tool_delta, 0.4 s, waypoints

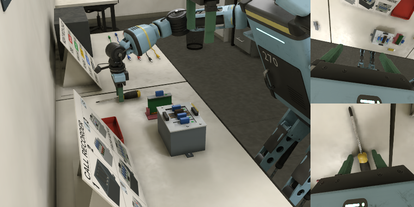R -183 684 1337, 0 100 0, -26 0 97, 56. L 100 239 804, 0 100 0, -25 0 97, 110. Base. Camera 702, -2 48 88, 100 4 0

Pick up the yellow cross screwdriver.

R498500509 B500500500
